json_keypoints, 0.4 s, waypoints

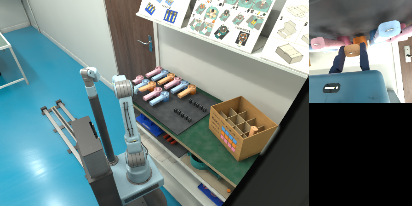R 290 473 76, 69 14 -71, -20 98 0, 35. Base. Camera -178 -881 1085, 32 71 -63, 89 -46 -7
{"arm": {"points": [207.0, 456.1, 160.5, 295.9, 446.1, 76.0, 284.7, 499.9, 75.7]}, "base": [0.0, 0.0, 0.000]}

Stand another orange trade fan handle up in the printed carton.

{"arm": {"points": [268.1, 467.0, 294.2, 312.0, 464.7, 182.1, 308.3, 484.4, 182.0]}}
